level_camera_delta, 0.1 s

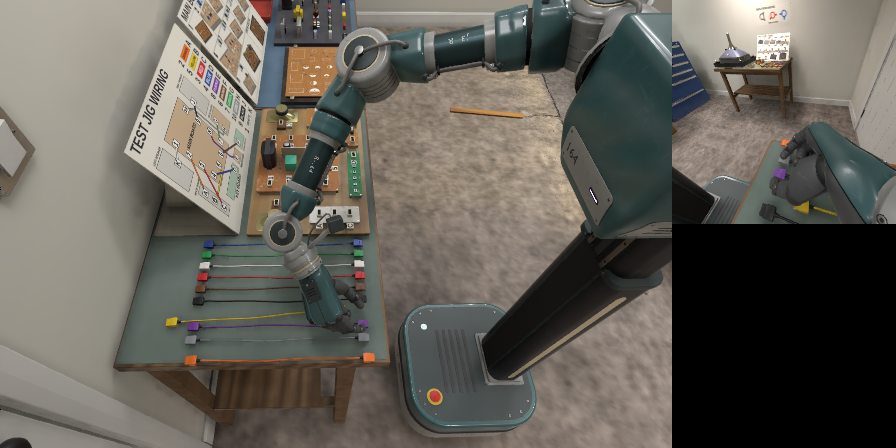R 56 728 294, 66 76 1, 2 -1 -100, 17, tips 15 24 124, 15 69 126, 6 43 74, -10 40 66, -21 39 59. Base. Camera 1550, 1 82 57, 100 -1 0

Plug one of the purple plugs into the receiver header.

R500502499500500500489t501509498i501489498m500500499r500500499l500500499 B500500500
